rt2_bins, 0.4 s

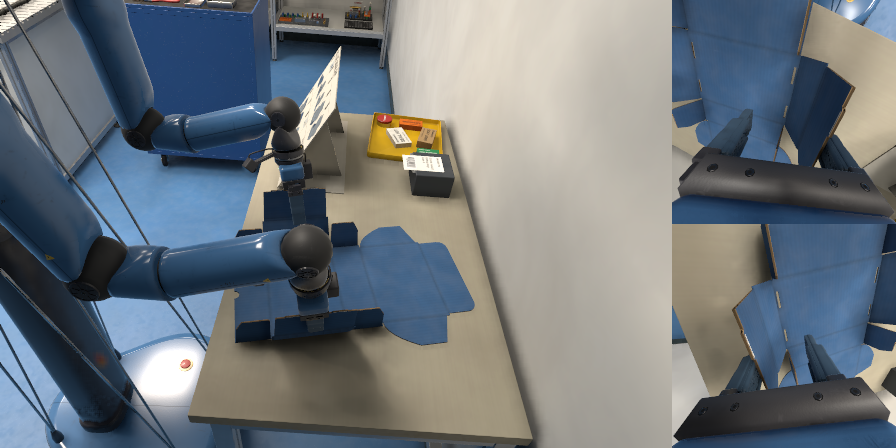R 510 -156 998, 5 27 -96, -17 95 26, 56. L 460 128 997, 15 -23 -96, -18 95 -25, 84. Base. Camera 515 -675 1677, 4 75 -67, 100 1 6

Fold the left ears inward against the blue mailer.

0 90 83 119 126 135 130 102 164 172 122 124 127 124 0 128 128 128
